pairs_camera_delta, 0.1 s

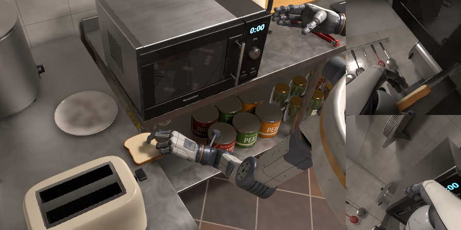R 333 -266 960, -88 34 -33, -47 -65 59, 96, tips 15 -12 123, 21 106 124, 4 106 125, -13 107 122, -28 104 102. L -57 98 1104, -88 20 44, 45 67 59, 42, tips 15 -19 124, 24 -76 126, 6 -76 125, -10 -40 65, -21 -39 59. Camera 872, 1 -70 -72

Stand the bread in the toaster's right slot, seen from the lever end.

R: position x=+0 y=+0 z=+0 | L: position x=-3 y=-2 z=-2 rotation rx=+0.5 ry=-1.1 rz=+2.5 grip=-12 thumb thumb_x=+0 thumb_y=-4 thumb_z=+0 index index_x=+0 index_y=+5 index_z=+0 middle middle_x=+0 middle_y=+5 middle_z=+0 ring ring_x=+0 ring_y=+0 ring_z=+1 little little_x=+1 little_y=+0 little_z=+1
